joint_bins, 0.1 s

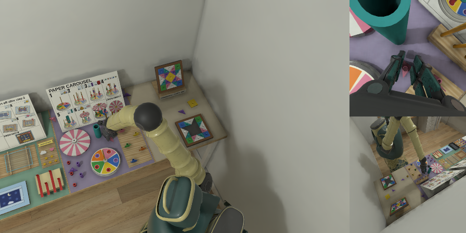R joints 149 -3 -6 121 11 -15 2, 686 -272 833, 25 -6 -97, -27 -96 -1, 25. Torso joints 480. Base. Camera 63 311 2452, 18 -49 -85, -87 -49 10

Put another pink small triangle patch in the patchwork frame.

128 128 128 128 128 128 128 0 128 128 128 128
